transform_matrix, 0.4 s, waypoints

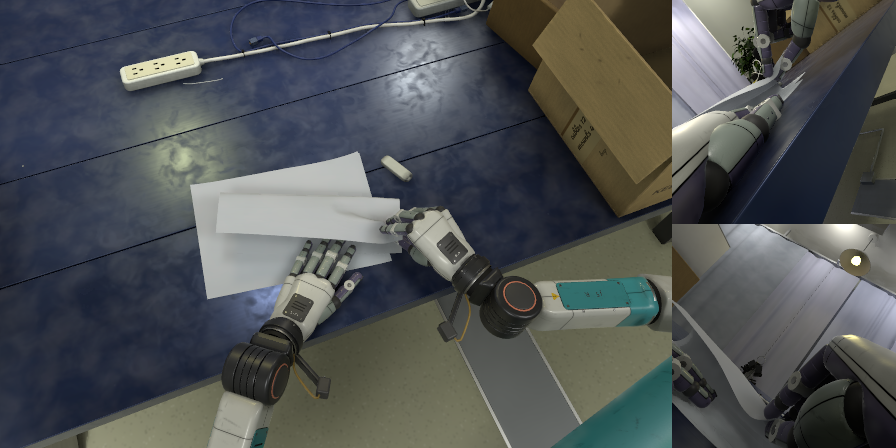R 565 -25 785, 73 31 -61, 57 23 79, 0, tips 14 42 123, 24 51 120, 5 50 124, -8 28 64, -17 31 56. L 522 99 694, 28 -35 -89, -62 64 -45, 26, tips 54 -104 74, 26 -140 92, 4 -150 96, -18 -143 91, -40 -121 80. Camera 208 242 1596, 43 -20 -88, -37 -93 4
right matrix: -0.384 0.569 0.727 0.565 0.923 0.232 0.306 -0.025 0.005 0.789 -0.615 0.785; gripper: 0.000; thumb: 0.014 0.042 0.123; index: 0.024 0.051 0.120; middle: 0.005 0.050 0.124; ring: -0.008 0.028 0.064; little: -0.017 0.031 0.056
left matrix: -0.733 -0.619 0.280 0.522 -0.679 0.643 -0.354 0.099 0.039 -0.450 -0.892 0.694; gripper: 0.026; thumb: 0.054 -0.104 0.074; index: 0.026 -0.140 0.092; middle: 0.004 -0.150 0.096; ring: -0.018 -0.143 0.091; little: -0.040 -0.121 0.080

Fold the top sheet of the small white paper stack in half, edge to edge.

right matrix: -0.379 0.571 0.728 0.564 0.925 0.230 0.302 -0.024 0.004 0.788 -0.615 0.784; thumb: 0.016 0.057 0.117; index: 0.022 0.047 0.118; middle: 0.005 0.041 0.120; ring: -0.008 0.028 0.062; little: -0.016 0.031 0.057
left matrix: -0.729 -0.626 0.276 0.521 -0.683 0.643 -0.347 0.099 0.040 -0.441 -0.897 0.690; gripper: 0.024; index: 0.027 -0.138 0.094; middle: 0.003 -0.146 0.101; ring: -0.017 -0.143 0.091
